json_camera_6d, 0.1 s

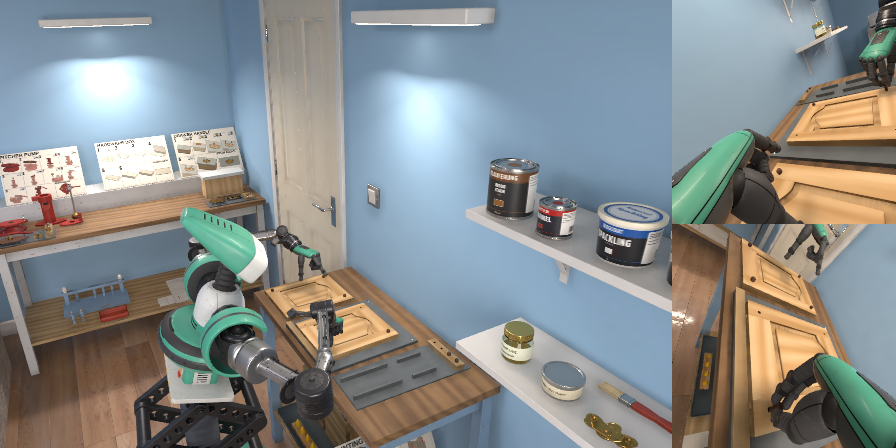R -27 401 1730, 8 93 35, 13 -36 92, 4, tips 15 36 124, 24 55 126, 6 56 126, -10 43 56, -22 42 51. L -92 209 2087, 23 97 1, -86 20 46, 72, tips 15 12 123, 15 -105 124, 6 -44 74, -10 -40 66, -21 -40 59. Base. Camera 1089, -2 -93 -38
{"right": {"position": [-0.027, 0.401, 1.730], "rotation": [-0.989, 0.029, 0.146, 0.126, -0.360, 0.924], "gripper": 0.004, "thumb": [0.015, 0.036, 0.124], "index": [0.024, 0.055, 0.126], "middle": [0.006, 0.056, 0.126], "ring": [-0.010, 0.043, 0.056], "little": [-0.022, 0.042, 0.051]}, "left": {"position": [-0.092, 0.209, 2.087], "rotation": [-0.447, 0.115, -0.887, -0.864, 0.203, 0.461], "gripper": 0.072, "thumb": [0.015, 0.012, 0.123], "index": [0.015, -0.105, 0.124], "middle": [0.006, -0.044, 0.074], "ring": [-0.010, -0.040, 0.066], "little": [-0.021, -0.040, 0.059]}, "base": [0.000, 0.000, 0.000]}

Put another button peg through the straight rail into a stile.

{"right": {"position": [-0.028, 0.403, 1.731], "rotation": [-0.989, 0.029, 0.146, 0.126, -0.360, 0.924], "gripper": 0.000, "thumb": [0.015, 0.045, 0.121], "index": [0.023, 0.053, 0.125], "middle": [0.006, 0.051, 0.124], "ring": [-0.010, 0.043, 0.056], "little": [-0.021, 0.042, 0.051]}, "left": {"position": [-0.092, 0.209, 2.087], "rotation": [-0.447, 0.115, -0.887, -0.864, 0.203, 0.461], "gripper": 0.071, "thumb": [0.015, 0.011, 0.123], "index": [0.015, -0.106, 0.124], "middle": [0.006, -0.044, 0.074], "ring": [-0.010, -0.040, 0.066], "little": [-0.021, -0.040, 0.059]}, "base": [0.000, 0.000, 0.000]}
